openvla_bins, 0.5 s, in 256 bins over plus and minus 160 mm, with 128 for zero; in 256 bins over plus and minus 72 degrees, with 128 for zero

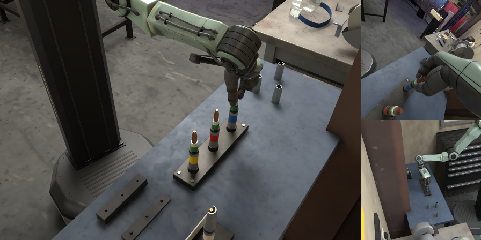R 148 -64 942, 1 72 70, 38 -65 66, 15, tips 20 39 149, 30 73 150, 9 73 150, -13 48 79. Base. Camera 767, 0 -71 -70

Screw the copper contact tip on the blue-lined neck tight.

130 128 129 128 91 91 5 128 132 128 128 122 128 128 122 128 128 128 128 128 128 128
